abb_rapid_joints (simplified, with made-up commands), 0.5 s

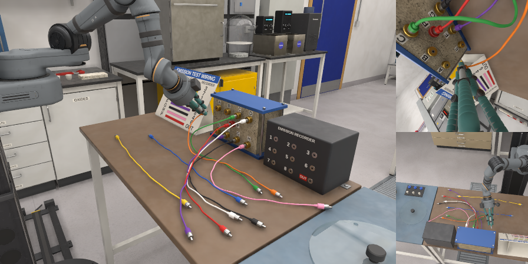R joints 2 53 53 118 85 56 -92, 620 -202 137, 74 23 -64, -61 -18 -77, 16. Torso joints 927. Base. Camera 2 -1072 473, 53 77 -37, 82 -57 0
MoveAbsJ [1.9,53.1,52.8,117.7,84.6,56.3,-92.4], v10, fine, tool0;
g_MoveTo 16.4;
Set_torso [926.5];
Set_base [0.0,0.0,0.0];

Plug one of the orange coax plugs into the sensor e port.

MoveAbsJ [-10.2,62.2,66.2,115.0,113.5,59.3,-107.3], v150, fine, tool0;
g_MoveTo 0.0;
Set_torso [929.2];
